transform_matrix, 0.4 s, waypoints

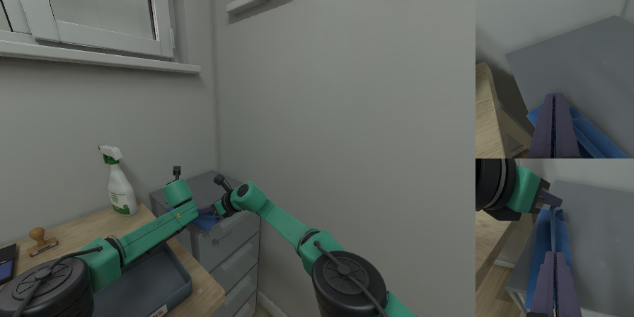R 700 110 930, 50 68 -54, 80 -59 0, 2. L 776 226 932, 78 28 -56, 34 -94 0, 2. Camera 148 0 1324, 94 -2 -34, -2 -100 0
right matrix: 0.322 0.804 0.499 0.700 0.438 -0.594 0.675 0.110 0.840 0.001 -0.543 0.930; gripper: 0.002
left matrix: 0.528 0.343 0.777 0.776 0.195 -0.939 0.282 0.226 0.827 0.003 -0.563 0.932; gripper: 0.002

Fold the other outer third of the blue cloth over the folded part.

right matrix: 0.315 0.815 0.487 0.697 0.443 -0.580 0.684 0.111 0.839 0.000 -0.544 0.928; gripper: 0.000
left matrix: 0.538 0.367 0.759 0.772 0.209 -0.930 0.302 0.230 0.817 -0.004 -0.577 0.929
